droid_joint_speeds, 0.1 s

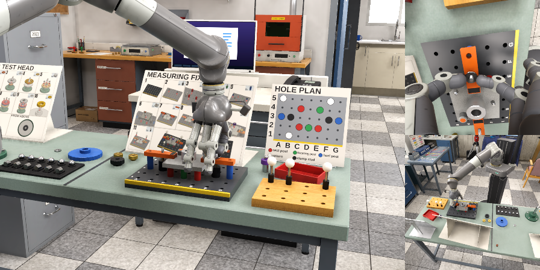R joints -25 63 -45 78 29 66 111, 721 -34 59, 3 -4 -100, -93 -37 -1, 16, tips 0 -23 158, 30 100 173, 0 17 160, -30 100 173. Torso joints 863. Base. Camera -62 -912 440, 62 74 -26, 77 -64 1

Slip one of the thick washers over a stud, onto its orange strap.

[0.00, 0.00, 0.00, 0.00, 0.00, 0.00, 0.00, 0.99, 0.000, 0.000, 0.000, 0.000, 0.000, 0.000, 0.000, 0.011, 0.010, 0.000, 0.000, 0.000, 0.000, 0.000, 0.000, 0.00]
